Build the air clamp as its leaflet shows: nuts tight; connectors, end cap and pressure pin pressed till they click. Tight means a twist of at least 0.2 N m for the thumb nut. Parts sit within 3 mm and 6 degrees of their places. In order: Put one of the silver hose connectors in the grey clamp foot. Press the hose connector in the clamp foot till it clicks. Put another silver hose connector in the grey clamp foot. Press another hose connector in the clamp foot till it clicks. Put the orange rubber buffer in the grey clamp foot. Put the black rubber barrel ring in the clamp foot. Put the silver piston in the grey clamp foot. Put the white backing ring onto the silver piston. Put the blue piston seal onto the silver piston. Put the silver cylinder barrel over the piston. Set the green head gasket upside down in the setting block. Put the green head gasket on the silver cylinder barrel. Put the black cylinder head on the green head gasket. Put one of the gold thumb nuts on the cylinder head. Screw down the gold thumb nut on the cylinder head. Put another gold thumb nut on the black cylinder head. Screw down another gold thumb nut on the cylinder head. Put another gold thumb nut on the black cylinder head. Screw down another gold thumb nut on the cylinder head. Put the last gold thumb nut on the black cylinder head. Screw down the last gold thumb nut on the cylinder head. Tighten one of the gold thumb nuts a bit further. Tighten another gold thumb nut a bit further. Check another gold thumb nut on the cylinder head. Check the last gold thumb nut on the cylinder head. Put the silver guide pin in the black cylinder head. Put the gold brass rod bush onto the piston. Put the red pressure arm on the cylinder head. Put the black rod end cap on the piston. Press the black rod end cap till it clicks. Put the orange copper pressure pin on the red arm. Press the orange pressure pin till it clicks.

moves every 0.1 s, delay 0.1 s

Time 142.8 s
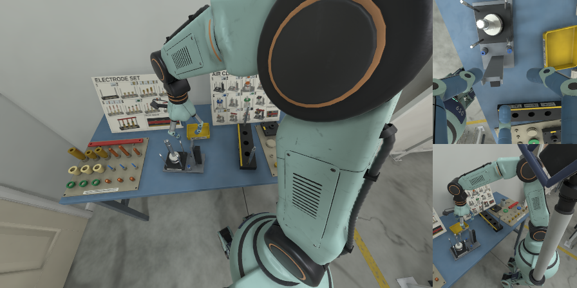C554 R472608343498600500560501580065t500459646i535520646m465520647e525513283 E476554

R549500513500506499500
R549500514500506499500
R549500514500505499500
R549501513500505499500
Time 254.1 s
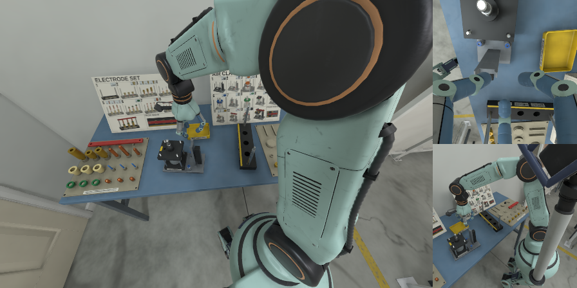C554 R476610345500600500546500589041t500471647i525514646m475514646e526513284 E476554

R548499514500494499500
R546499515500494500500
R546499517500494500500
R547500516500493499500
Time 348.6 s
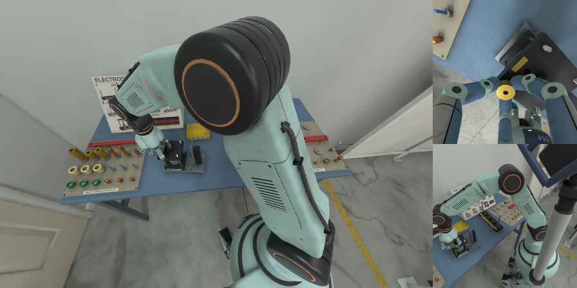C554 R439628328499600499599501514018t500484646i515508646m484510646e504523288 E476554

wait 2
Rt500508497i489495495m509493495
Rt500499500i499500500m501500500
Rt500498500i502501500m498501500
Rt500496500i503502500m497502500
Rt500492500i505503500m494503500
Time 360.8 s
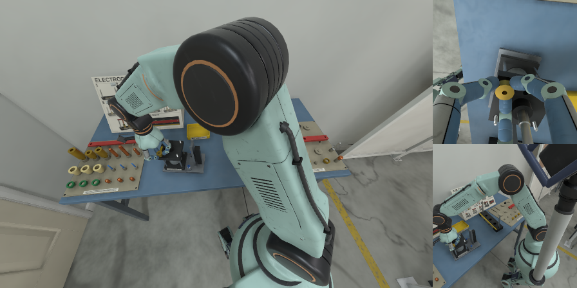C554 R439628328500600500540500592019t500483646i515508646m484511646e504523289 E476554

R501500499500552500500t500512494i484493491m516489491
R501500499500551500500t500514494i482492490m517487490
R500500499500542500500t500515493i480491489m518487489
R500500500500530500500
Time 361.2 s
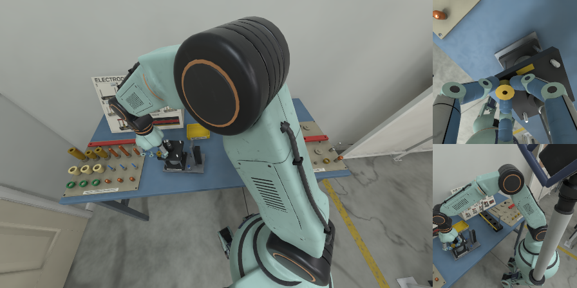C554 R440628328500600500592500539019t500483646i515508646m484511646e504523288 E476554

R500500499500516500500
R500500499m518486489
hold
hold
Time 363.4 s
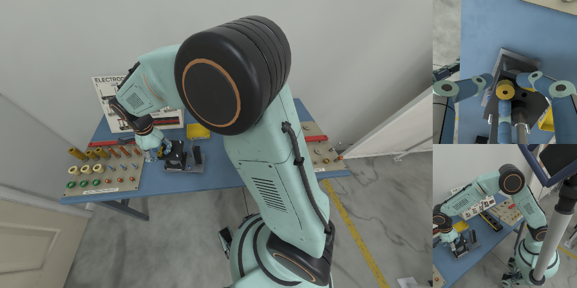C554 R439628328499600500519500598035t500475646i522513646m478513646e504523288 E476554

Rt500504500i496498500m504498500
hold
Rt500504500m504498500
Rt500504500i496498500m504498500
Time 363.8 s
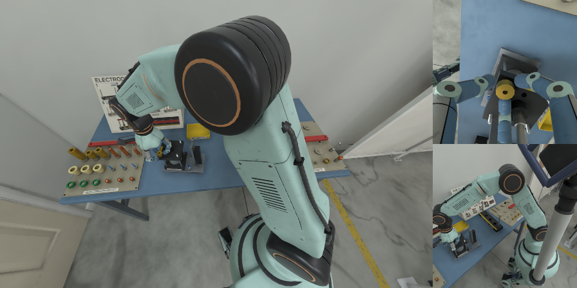C554 R440628328499600500519501598028t500478646i519511646m481511646e505523288 E476554

Rt500504500i496498500m504498500
Rt500504500i496498500m501499500
Rt500504500i496498500m499500500
Rt500502499i497498498m504497498
Rt500507496i490494494m513493494
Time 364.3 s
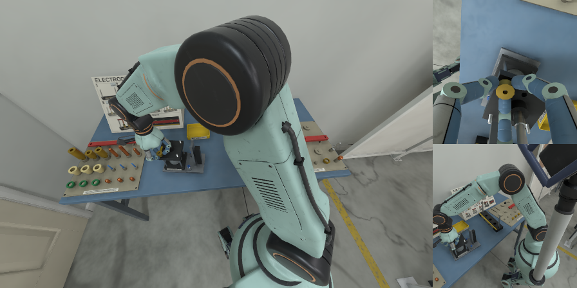C554 R439628328499600500519500598021t500483646i516509646m483510647e505523288 E476554

Rt500510495i486492492m517490492
Rt500510495i487492493m515491492
hold
R500500500500502500500
R500500500500514500500m514492493
R500500500500528500500
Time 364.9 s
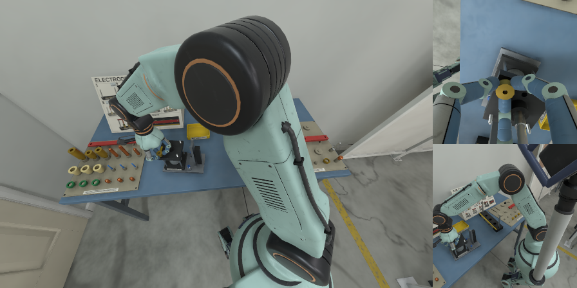C554 R440628328499600500528501596019t500483646i515508646m484509646e504523288 E476554

R500500500500540499500
R500500500500549499500t500510495i485493493m514491492
R500500500500552500500t500512494i483493491m516490491
R500500500500551500500t500514493i481492489m518488489
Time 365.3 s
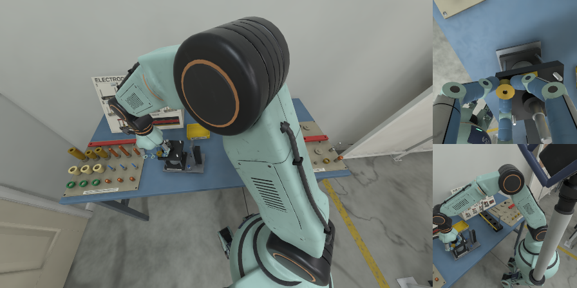C554 R440628328500600500576500564019t500483646i516508646m485510646e504523288 E476554

R500500500500542500500i480491489
R499500500500530500500
R499500500500516500500t500512494i483493491m516489491
R500500500500505500500t500509496i486494493m513491493
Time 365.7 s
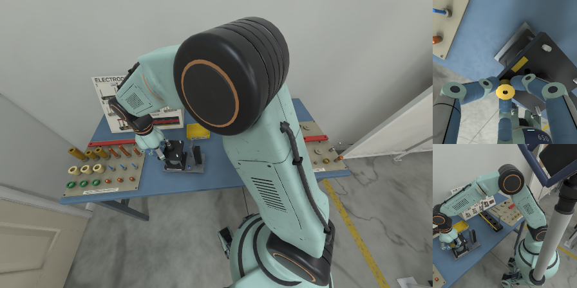C554 R440628328500600500599500514018t500484646i515508646m485510646e504523288 E476554

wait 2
Rt500505498i493497497m507495497
Rt500501500i499500500m501500500
Rt500498500i502501500m498501500
Rt500496500i503502500m497502500
R500500500t500493500i505503500m495503500
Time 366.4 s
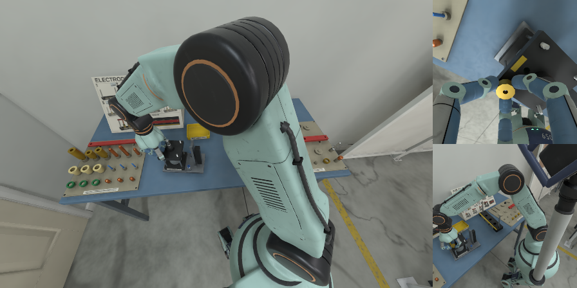C554 R440628328500600500599500512023t500482646i517510646m483511647e504523289 E476554

Rt500494500i505503500m495502500
hold
hold
R500500500500488500500
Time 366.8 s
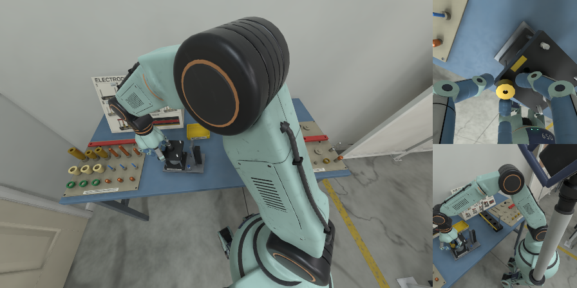C554 R440628328500600500599500512034t500475646i522512646m478513647e504523289 E476554

R500500500500466500500
R500499500500450500500
R500499500500445501500
R500500500500445501500
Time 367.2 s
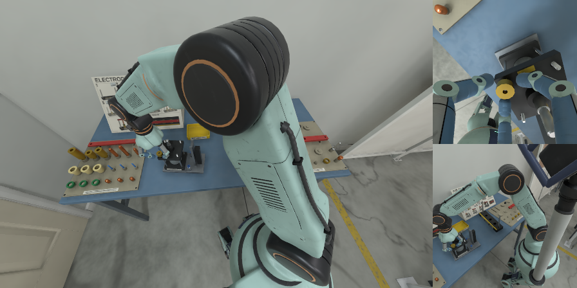C554 R440628328500600500578500562035t500475646i522513646m478513647e504523288 E476554

R500500500500445500500
R499500500500458500500t500499501
R499500500500479500500
hold
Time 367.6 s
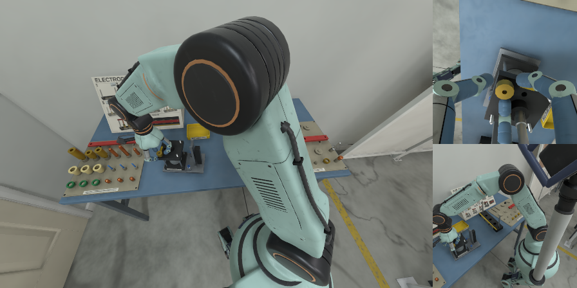C554 R439628328500600500521501598035t500474647i522513646m478513647e504523288 E476554

hold
Rt500506500i496498501m504497500
hold
Rt500506500i496498500m505497500
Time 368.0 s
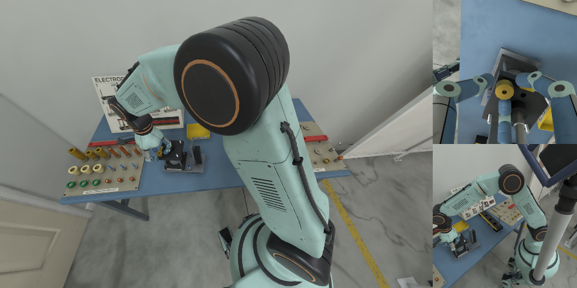C554 R439628328500600500519501598031t500477647i521512647m479512647e504523288 E476554

Rt500506500i495497500m505498500
Rt500506500i495497500m502499500
Rt500501500i495497500m500500499
Rt500500499i494497499m500500499
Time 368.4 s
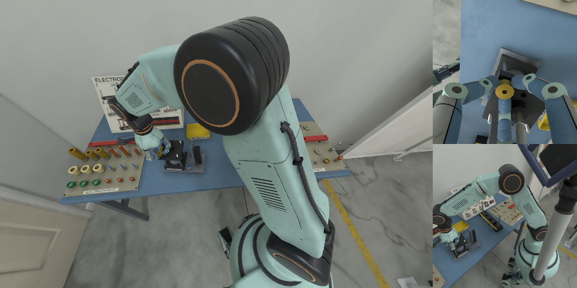C554 R439628328500600500519501598022t500482648i516509648m481511647e504523288 E476554

Rt500508496i492496496m510495496
R500501500500502500500t500514494i487493492m516491493
R501500500500514500500t500515494i486492492m517490492
R501500500500528500500i486492492
R500500500500540500500t500513494
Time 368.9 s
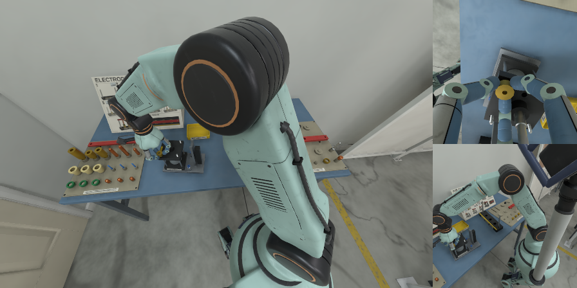C554 R439628328500600500534501594019t500484647i515508647m484511646e504523288 E476554

R500500500500549500500m513489493
R500500500500552500500t500514494i483492491m514488492
R500500500500551500500t500515492i481492489m516486490
R500500500500541500500t500517492i479491488m518485489
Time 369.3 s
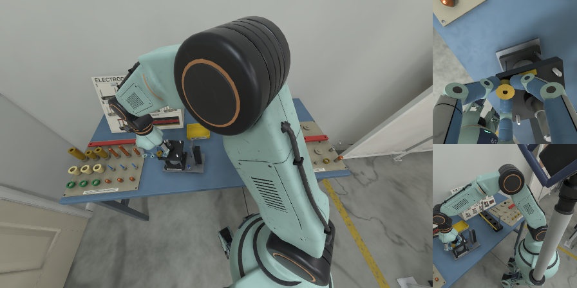C554 R439628328499600500583501556019t500484647i515508647m485511646e504523288 E476554

R500500500500530500500t500517491i478490487m518484488
R500500499500516500500t500515493i481491489m515486490
Rt500512494i484493491m512488492
Rt500513494i483493491m513487492
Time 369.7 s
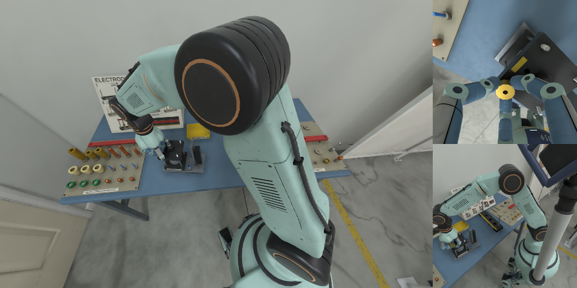C554 R439628328499600500599501513018t500484647i515508647m484511646e504523288 E476554

Rt500515493i481491489m515486490
Rt500512495i484493492m513489493
Rt500504498i494497498m504496498
Rt500499500i501501500m499501500
Rt500497500i503502500m497501500
R500500499t500495500i504502500m496502500
Rt500490499i506504499m492503500
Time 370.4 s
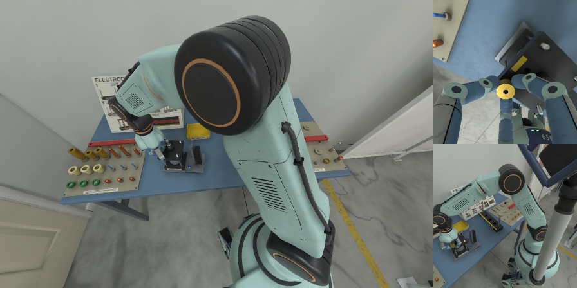C554 R439628328499600500599501513023t500482647i518509647m483512647e504523288 E476554

Rt500493499m496501500
Ri503502500
R500500500500497500500i500501500
R500500500500477500500
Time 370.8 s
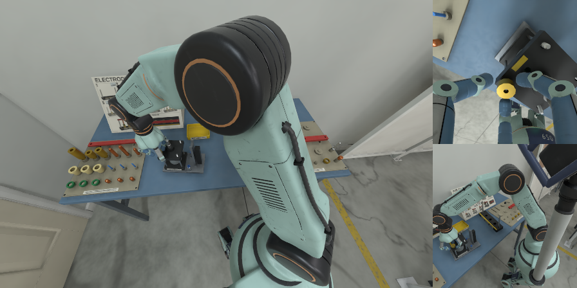C554 R439628328499600500599501513036t500474646i523513647m478513647e504523288 E476554

R500500500500456500500
R500500500500448500500
R500500500500446500500
R500500501500445500500
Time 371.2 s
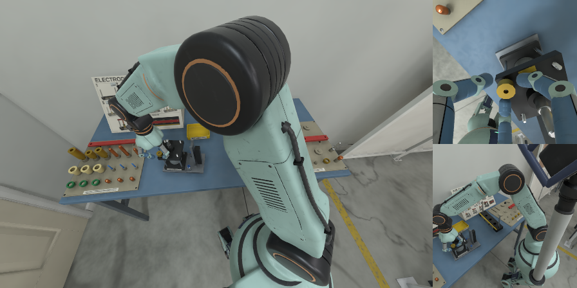C554 R439628328499600500578501562036t500474646i522513647m478513647e504523288 E476554

R500500501500448500500
R500500500500468500500
R500500500500489500500
R500500500500498500500
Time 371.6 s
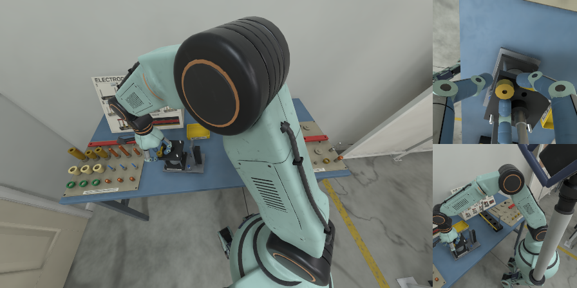C554 R439628328500600500521501598036t500474646i522513647m478513647e504523288 E476554

hold
Rt500504501i496497500m504497500
hold
Rt500504500i496497500m504497500
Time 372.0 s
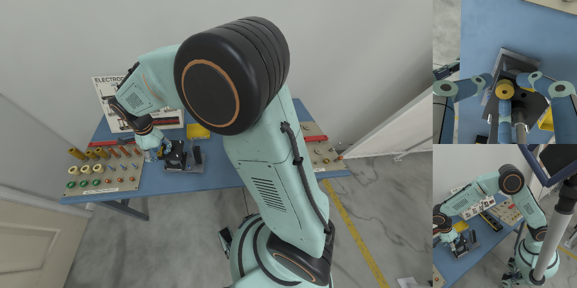C554 R439628328500600500519501598034t500475646i522513647m478513647e504523288 E476554

Rt500506500i495498500m505497500
Rt500506500i495498500m505498500
Rt500505500i495498500m501500500
Rt500502499i498499499m503498499
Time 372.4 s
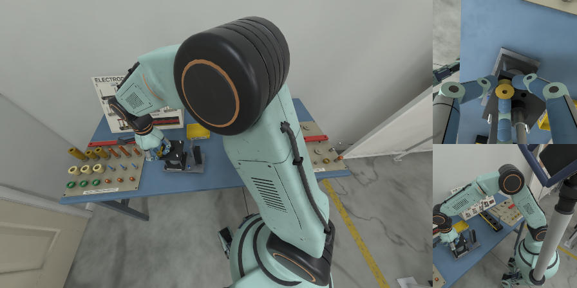C554 R440628328500600500519501598023t500481647i516510647m483510647e504523288 E476554

Rt500507496i491495495m511494494
Rt500512494i485491491m517490491
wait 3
R500500500500502500500
R500499500500514500500
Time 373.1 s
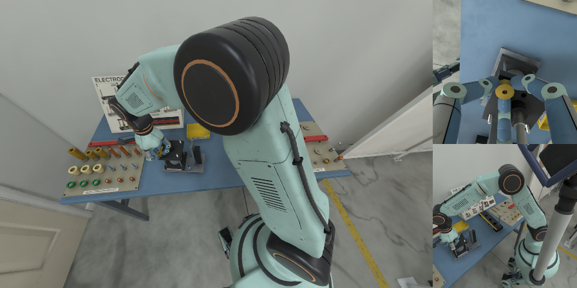C554 R440628328500600500520501598019t500483646i515508646m483509647e504523288 E476554

R500499500500528500500
R499500500500540500500
R499500500500549500500i485494492
R499499500500552500500i484494492m515489491
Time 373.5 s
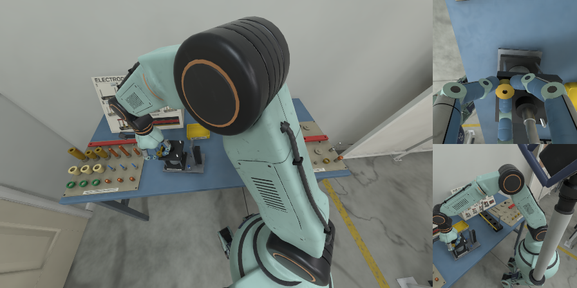C554 R440628328500600499555501584019t500483646i516508646m485510647e504523288 E476554

R499500500500551500500t500513494i482493490m517488490
R499500499500542500500t500514493i480491489m519486488
R500499499500530500500t500515493i479490488
R500499499500516500500
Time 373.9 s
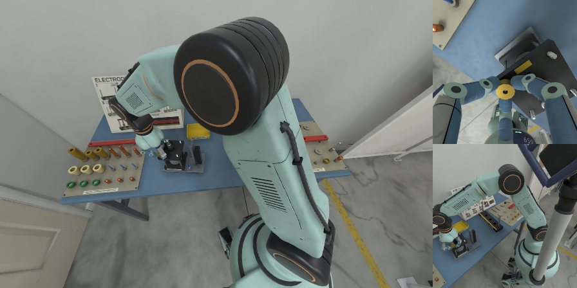C554 R439628328500600500598500521018t500484646i516508646m485510646e504523288 E476554

Ri478491488
hold
hold
Rt500507497i488495495m510492495
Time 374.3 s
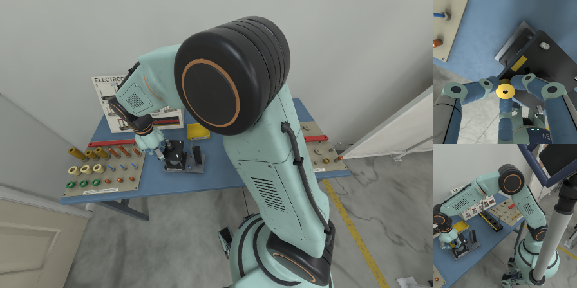C554 R440628328500600500599500512018t500484646i516508646m485510646e504523288 E476554

Rt500499500i500499500m501500500
Rt500498500i502501500m498501500
R499500500t500496500i503502500m496502500
Rt500493499i505504499m493503499
Rt500493500i505504499m494502500
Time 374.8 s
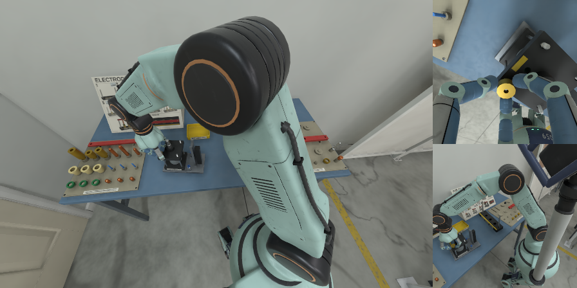C554 R439628328500600500599500512026t500480646i519510647m482512647e504523288 E476554

Ri503502500m496501500
hold
R500500500500488500500
R500500500500466500500m500499500
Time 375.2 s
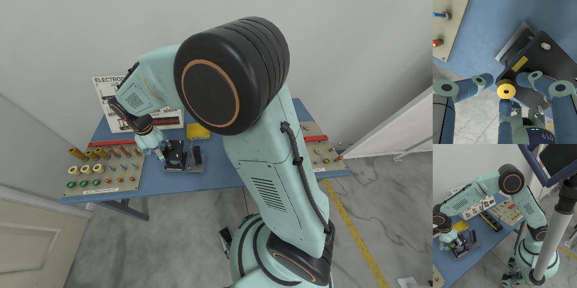C554 R439628328500600500598500519036t500474646i523513647m478513647e504523288 E476554

R500500500500450500500
R500500500500445500500
R501500500500445500500
R501500500500445501500
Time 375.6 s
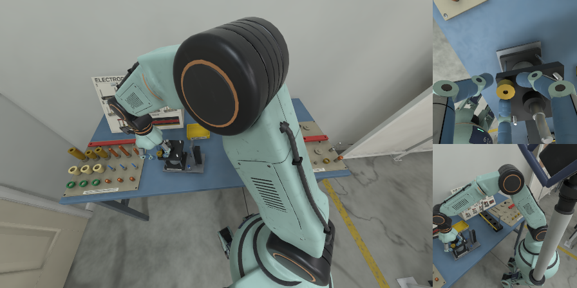C554 R439628328500600500563500577036t500474646i523513647m478513647e504523288 E476554

R500500500500458501500
R500500500500480500500
hold
hold
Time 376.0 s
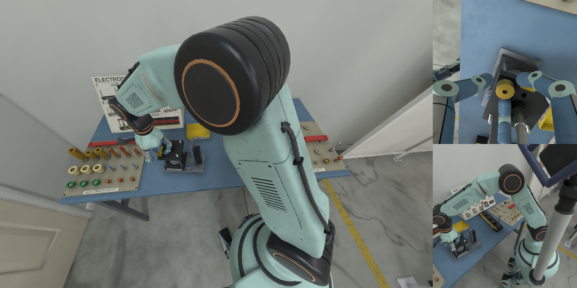C554 R439628328500600499519501598036t500474646i523513647m478513647e504523288 E476554

Rt500505500i495498500m504498500
hold
Rt500505500i495498500m504498500
Rt500505500i495497500m504498500
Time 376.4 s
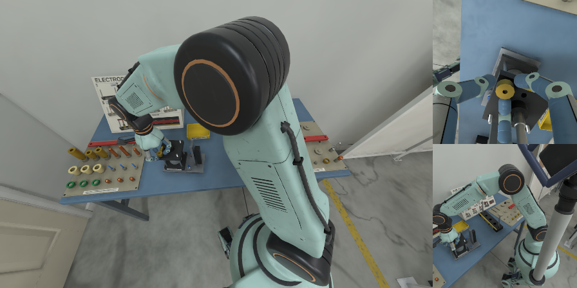C554 R439628328500600499520501598027t500479646i518511647m481511647e504523288 E476554

Rt500505500i495497500m504498500
Rt500505500i495497500m501500500
Rt500503499i495497498m505497498
Rt500508495i488493493m513493493
R500501501t500511494i485491491m516491491
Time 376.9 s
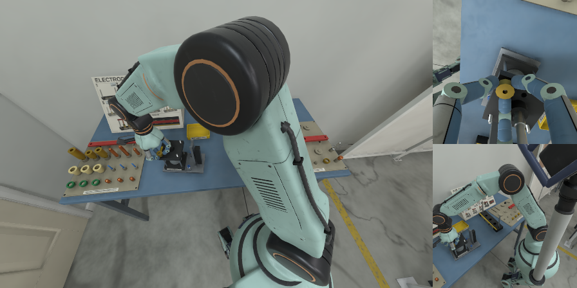C554 R439628328500600499520501598022t500482647i516509648m482510647e504523288 E476554

Rm515491492
Ri486493492
hold
R500500500500502500500
R500500500500514500500
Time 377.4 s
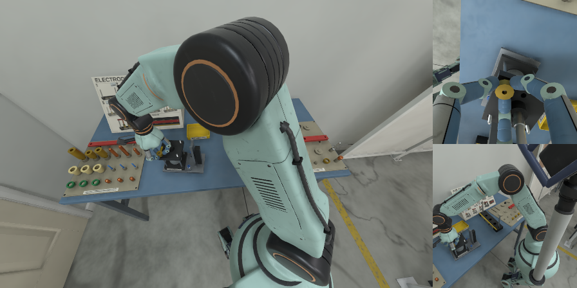C554 R439628328500600499520501598019t500483646i515508646m483509646e504523289 E476554

R500500500500527500500
R500500500500540500500
R499500500500549500500i485495493m514491493
R500500500500552500500t500511495i484495492m515490492
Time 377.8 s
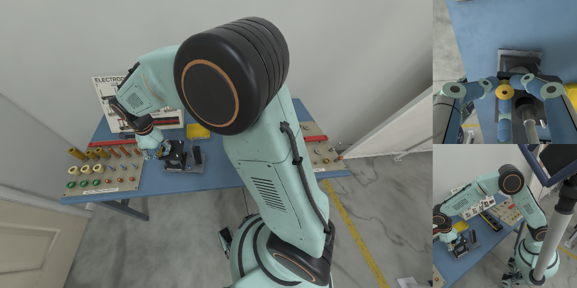C554 R439628328500600499555501584019t500483646i515507646m484510646e504523289 E476554

R500500500500551500500t500512494i482494490m517489490
R500500500500543500500t500513493i480492489m519487489
R500499500500531500500t500514493i479492488m519487488
R500499500500516500500
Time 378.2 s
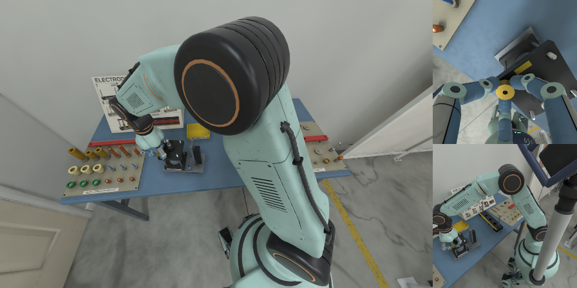C554 R439628328499600500597501526019t500484646i515507646m484510646e504523289 E476554

hold
hold
hold
hold
R500499499i478493488
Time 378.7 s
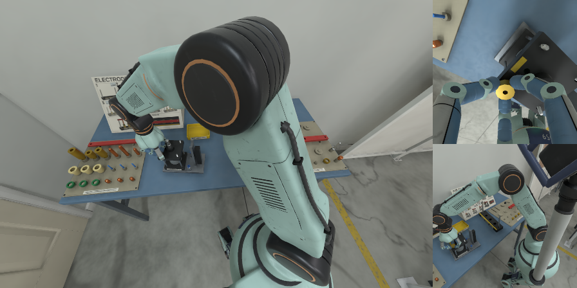C554 R439628329499600500599501512019t500484645i515507646m484509646e504523288 E476554

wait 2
Rt500507497i488496495m510493495
Rt500499500i500499500m501500500
Rt500498500i502501500m498501500
R500499499t500496500i503502500m497502500
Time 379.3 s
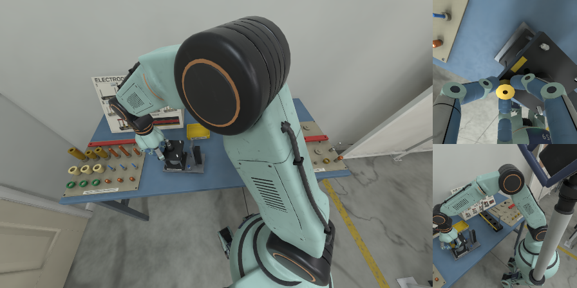C554 R440628328499600500599501512020t500483646i516508647m483510647e504523288 E476554

Rt500494500i506504499m494503500
Rt500494500i506504499m496502500
Ri504503500
Ri501502500
